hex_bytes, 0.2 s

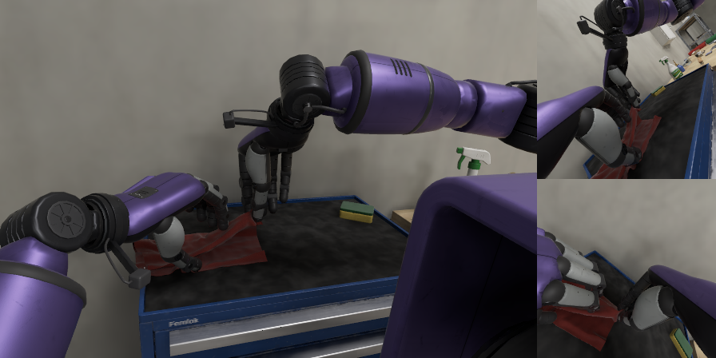R -13 337 770, -1 100 2, -34 -2 94, 0, tips 25 70 218, 37 93 221, 7 86 219, -22 88 213, -48 92 191. L -113 373 674, 29 79 54, -39 61 -69, 75, tips 26 -29 219, 37 -130 219, 7 -130 219, -22 -131 213, -48 -135 191. Camera 431, 2 32 95, 100 -5 0

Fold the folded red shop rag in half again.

8297FE813800800800FFF80E8977BE7F47A97E080D7D97EC8008008008008008007B18047148147F47F27817FF7EF7F3800800800800800800800800800800800800
